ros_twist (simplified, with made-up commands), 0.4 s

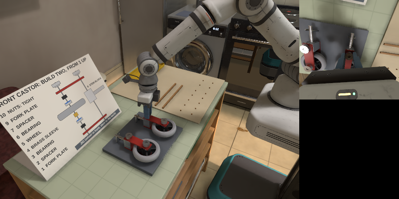R 500 431 884, 0 0 -100, 35 -94 0, 23. Camera 87 975 1453, 48 -65 -59, -81 -59 -1

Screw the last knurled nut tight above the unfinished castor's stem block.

twist: {linear: {x: 0.000, y: 0.000, z: -0.002}, angular: {x: 0.01, y: 0.01, z: -2.22}}
gripper: {position: 0.014}
